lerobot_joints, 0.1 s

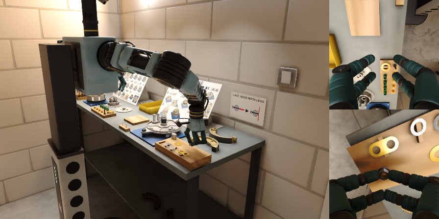R joints 66 87 -97 120 72 -64 -35, 342 -368 70, 0 0 -100, 32 95 0, 9, tips 19 -13 108, 19 13 108, -19 6 107, -19 -6 107. L joints 82 99 -89 140 -95 85 -137, 302 334 200, 0 0 -100, -100 -3 0, 32, tips 19 24 131, 19 -24 131, -19 -24 131, -19 23 131. Torso joints 812. Base. Camera -319 -1090 527, 55 79 -29, 82 -57 0
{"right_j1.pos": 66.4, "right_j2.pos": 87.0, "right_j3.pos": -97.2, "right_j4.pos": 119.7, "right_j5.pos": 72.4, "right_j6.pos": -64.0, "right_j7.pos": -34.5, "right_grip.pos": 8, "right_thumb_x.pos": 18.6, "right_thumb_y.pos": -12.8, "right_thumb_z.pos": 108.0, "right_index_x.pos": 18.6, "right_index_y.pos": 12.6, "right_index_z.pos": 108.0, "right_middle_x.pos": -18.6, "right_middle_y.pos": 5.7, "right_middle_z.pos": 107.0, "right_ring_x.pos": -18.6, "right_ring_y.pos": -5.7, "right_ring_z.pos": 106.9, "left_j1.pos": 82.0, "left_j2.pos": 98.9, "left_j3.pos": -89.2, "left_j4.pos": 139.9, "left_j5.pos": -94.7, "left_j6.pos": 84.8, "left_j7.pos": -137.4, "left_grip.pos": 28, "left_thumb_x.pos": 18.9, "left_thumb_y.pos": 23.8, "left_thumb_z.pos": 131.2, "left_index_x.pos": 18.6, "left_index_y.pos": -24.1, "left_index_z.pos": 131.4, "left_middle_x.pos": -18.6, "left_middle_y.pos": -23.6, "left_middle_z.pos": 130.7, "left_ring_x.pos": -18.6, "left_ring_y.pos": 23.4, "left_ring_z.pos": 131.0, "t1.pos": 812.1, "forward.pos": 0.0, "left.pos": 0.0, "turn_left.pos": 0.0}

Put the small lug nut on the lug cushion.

{"right_j1.pos": 66.9, "right_j2.pos": 84.7, "right_j3.pos": -96.1, "right_j4.pos": 126.3, "right_j5.pos": 70.0, "right_j6.pos": -68.1, "right_j7.pos": -45.5, "right_grip.pos": 0, "right_thumb_x.pos": 18.6, "right_thumb_y.pos": -8.8, "right_thumb_z.pos": 105.7, "right_index_x.pos": 18.6, "right_index_y.pos": 6.0, "right_index_z.pos": 103.7, "right_middle_x.pos": -18.6, "right_middle_y.pos": 1.3, "right_middle_z.pos": 103.8, "right_ring_x.pos": -18.6, "right_ring_y.pos": -0.5, "right_ring_z.pos": 103.4, "left_j1.pos": 82.0, "left_j2.pos": 98.8, "left_j3.pos": -89.3, "left_j4.pos": 139.7, "left_j5.pos": -94.7, "left_j6.pos": 84.8, "left_j7.pos": -137.4, "left_grip.pos": 28, "left_thumb_x.pos": 18.4, "left_thumb_y.pos": 24.4, "left_thumb_z.pos": 131.1, "left_index_x.pos": 18.6, "left_index_y.pos": -24.0, "left_index_z.pos": 131.4, "left_middle_x.pos": -18.6, "left_middle_y.pos": -24.2, "left_middle_z.pos": 130.8, "left_ring_x.pos": -18.6, "left_ring_y.pos": 23.9, "left_ring_z.pos": 131.1, "t1.pos": 812.0, "forward.pos": 0.2, "left.pos": 0.0, "turn_left.pos": 0.0}
